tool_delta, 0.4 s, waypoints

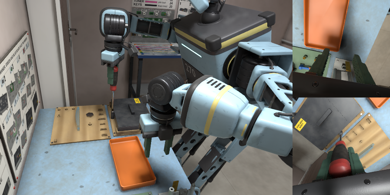R -101 359 777, -2 100 0, -28 0 -96, 29. L 71 440 478, 0 100 0, 96 0 28, 50. Base. Camera 1399, 4 48 88, 100 -9 0

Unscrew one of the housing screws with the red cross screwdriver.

R501502502498500389471 L500500500 B501499500
